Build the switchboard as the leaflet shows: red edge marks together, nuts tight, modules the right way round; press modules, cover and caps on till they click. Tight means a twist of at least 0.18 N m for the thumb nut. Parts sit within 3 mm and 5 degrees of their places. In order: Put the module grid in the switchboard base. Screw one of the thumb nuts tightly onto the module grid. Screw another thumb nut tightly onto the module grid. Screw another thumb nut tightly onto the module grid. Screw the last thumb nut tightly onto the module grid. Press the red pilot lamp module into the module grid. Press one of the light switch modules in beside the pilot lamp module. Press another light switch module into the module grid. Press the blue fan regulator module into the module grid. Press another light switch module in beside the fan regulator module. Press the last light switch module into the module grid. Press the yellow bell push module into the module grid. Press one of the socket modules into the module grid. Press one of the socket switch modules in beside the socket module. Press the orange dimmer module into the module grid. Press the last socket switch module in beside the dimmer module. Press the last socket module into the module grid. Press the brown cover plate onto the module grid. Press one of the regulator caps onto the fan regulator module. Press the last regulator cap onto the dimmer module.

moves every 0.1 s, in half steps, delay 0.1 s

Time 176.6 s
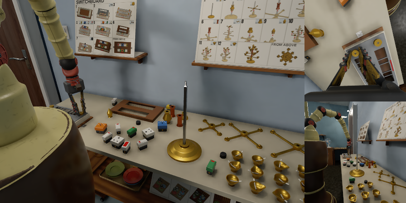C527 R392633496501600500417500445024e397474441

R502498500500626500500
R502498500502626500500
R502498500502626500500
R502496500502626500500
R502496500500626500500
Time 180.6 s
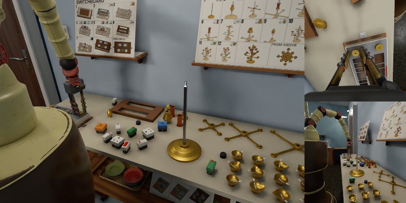C527 R392633497501600500448500414034e397474441

R500498498500374500500
R500498498500374500500
R502496498500374500500
R503496496500374500500
R503496496500376500500
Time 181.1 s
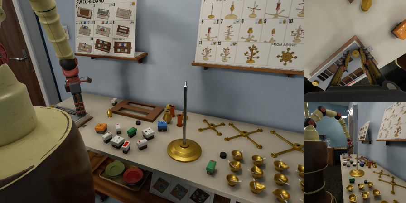C527 R392633497500600500555500416034e397474441

R501496496500384502481
R500496498500426502500
R500496498502470500500
hold
hold
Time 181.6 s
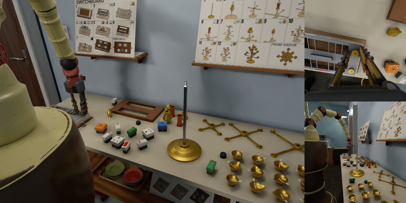C527 R392633497500600500598500479033e398474441

hold
hold
hold
R503496496500508500500
R503496496500548500500
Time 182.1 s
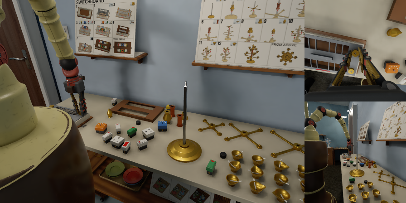C527 R392633497500600501598500479024e397474441

R503496496500594500500
R501496496500620500500
R501496496500626500500
R501496496500626502500
R501496496500626502500
